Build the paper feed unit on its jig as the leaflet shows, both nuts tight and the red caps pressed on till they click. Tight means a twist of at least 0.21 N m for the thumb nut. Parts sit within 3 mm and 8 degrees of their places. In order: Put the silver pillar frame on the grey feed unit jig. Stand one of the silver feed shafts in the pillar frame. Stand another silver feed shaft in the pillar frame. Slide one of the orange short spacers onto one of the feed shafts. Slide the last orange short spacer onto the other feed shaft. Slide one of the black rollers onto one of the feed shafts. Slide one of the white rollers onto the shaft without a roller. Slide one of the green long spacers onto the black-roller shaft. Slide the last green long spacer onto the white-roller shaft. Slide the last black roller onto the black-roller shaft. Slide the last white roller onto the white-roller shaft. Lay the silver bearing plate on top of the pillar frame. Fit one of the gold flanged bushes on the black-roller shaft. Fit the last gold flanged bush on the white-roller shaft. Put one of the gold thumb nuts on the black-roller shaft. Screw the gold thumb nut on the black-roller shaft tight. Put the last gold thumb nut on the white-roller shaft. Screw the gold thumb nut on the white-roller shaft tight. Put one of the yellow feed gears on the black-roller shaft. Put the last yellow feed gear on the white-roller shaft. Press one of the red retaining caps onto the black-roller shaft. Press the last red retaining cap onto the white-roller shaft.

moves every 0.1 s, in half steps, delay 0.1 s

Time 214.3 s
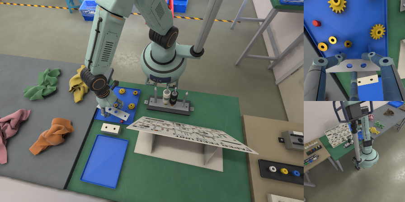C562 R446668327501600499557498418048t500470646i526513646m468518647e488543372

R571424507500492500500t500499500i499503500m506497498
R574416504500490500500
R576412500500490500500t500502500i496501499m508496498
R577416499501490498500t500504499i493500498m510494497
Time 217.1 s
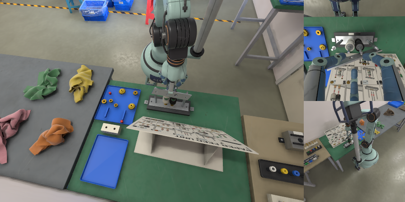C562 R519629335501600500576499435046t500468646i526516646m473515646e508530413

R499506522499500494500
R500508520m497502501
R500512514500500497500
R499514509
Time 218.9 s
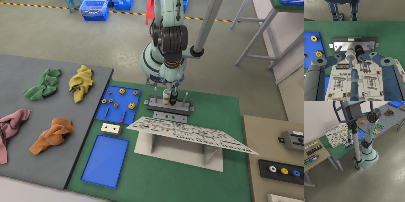C562 R519638341504600499576496435050t500467646i528516646m471516647e508530415

R506454495500500503500
R515460486
R536476467500504507500
R557494448500508514500t500504500i497498500m504497500
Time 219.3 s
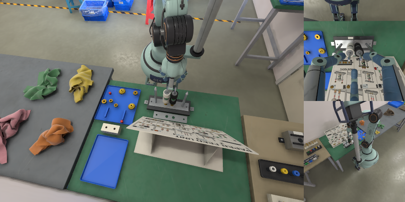C562 R520629339503600499576497435050t500467646i528516646m471516647e507530418

R567516437499510522500
R565534433497512525500t500504500i497498500m504497500
R557556438495514528500t500504500i497498500m505498500
R547572445495514528500t500504500i497498500m505498500
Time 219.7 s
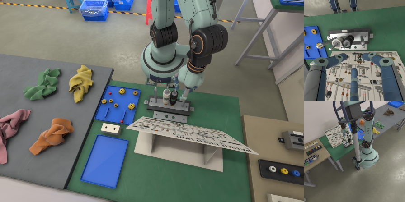C562 R533631326488599499571508430042t500471646i526515646m475514647e509531398

R533586457495512521500t500504500i497498500m505498500
R518596471494508515500t500504500i497498500m504497500
R503598485t500504500i497498500m504497500
R495598494499500502500t500504501i497498501m504497500
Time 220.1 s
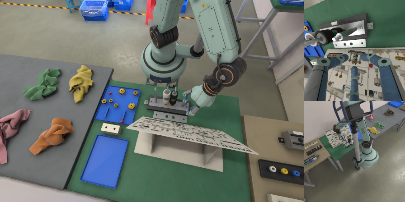C562 R540649317470595498562517423033t500475646i523513646m480512647e521538377

R490590500t500504501i496498501m505498500
R490578503t500505500i496498500m505498500
R492554504498500499500t500506500i495498500m505498500
R495532504t500506500i495497500m505497500
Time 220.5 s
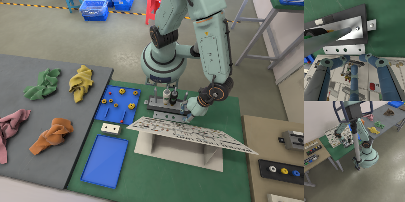C562 R539669316469595498562518423023t500480647i519511647m485509647e526544366

R497516500t500505500i495498500m505497500
Rt500506500i495497500m505497500
R500502500t500506500i495497500m505497500
Rt500506500i495497500m505497500
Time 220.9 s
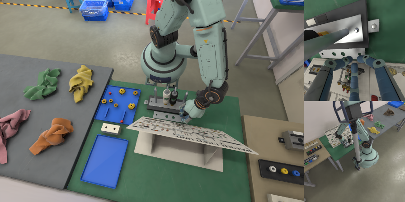C562 R538674316469595497562517423010t500487647i514508647m490506647e527546363

Rt500506500i495497500m505497500
Ri495497499
Rt500504499i495497499m503498499
Rt500504498i496498498m505496497
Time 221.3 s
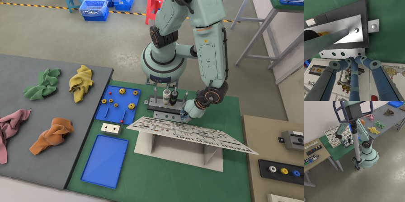C562 R538674316470595497562517423000t500493648i508505647m494504648e527546363

Rt500508496i492495495m509494494
Rt500512494i488493492m514491491
R500502500t500514493i485491491m516490489
R500512500t500513493i486492491
R503522500
R503522500
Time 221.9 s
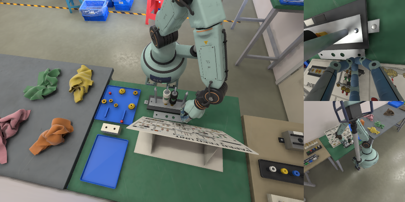C562 R538675316470595497562517423000t500495647i507504647m495504648e527546363

R501518498
R500512500
R502508501
R514504500i486492491
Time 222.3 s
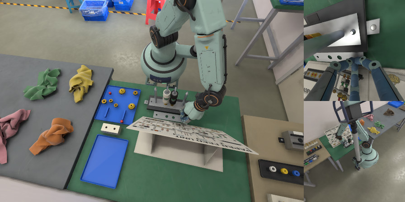C562 R538679316469595497562517423000t500494647i506504646m495504648e529548360

R528504498m516490489
R538504495
R542502493
R545502493
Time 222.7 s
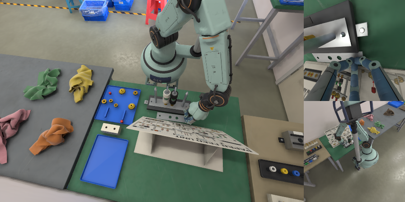C562 R544679316469595497562517423000t500494647i506504646m495504648e531549359

R546504491
R546504494
R545504495
R543502494
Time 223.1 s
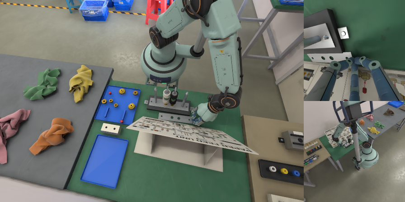C562 R554679314469595497562517423000t500494647i506504646m495504647e536552358

R545502493
R543500494
R543500499
R543498499
